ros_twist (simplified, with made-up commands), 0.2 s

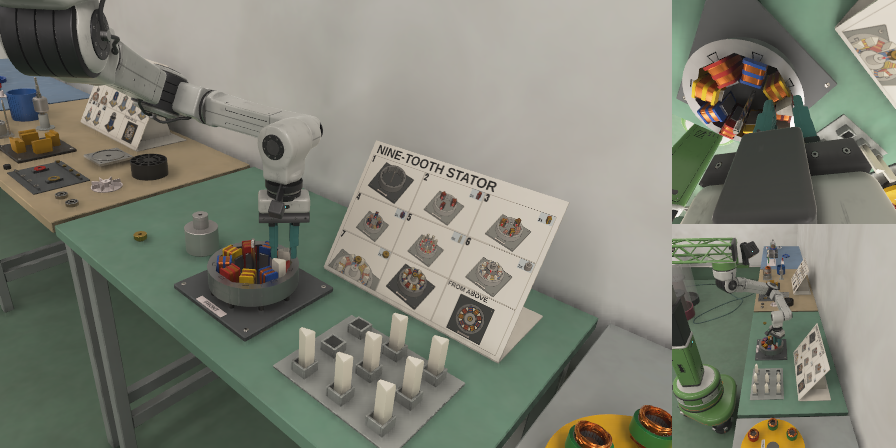R 634 -128 93, 0 0 -100, 73 -68 0, 27. Base. Camera -1 -755 616, 70 55 -46, 64 -77 5

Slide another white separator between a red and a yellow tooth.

twist: {linear: {x: 0.000, y: 0.000, z: 0.000}, angular: {x: 0.00, y: 0.00, z: 0.00}}
gripper: {position: 0.033}
cmd_vel: {linear: {x: 0.000, y: 0.000}, angular: {z: 0.00}}
